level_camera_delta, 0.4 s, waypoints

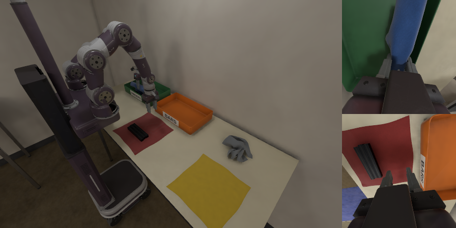R -140 628 848, 0 100 0, 73 0 69, 40. L -276 668 1223, -9 99 -9, -72 -13 -68, 39. Base. Camera 760, -2 62 78, 100 3 0

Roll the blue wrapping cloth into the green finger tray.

R500500500 L519514518504500496495 B500500500
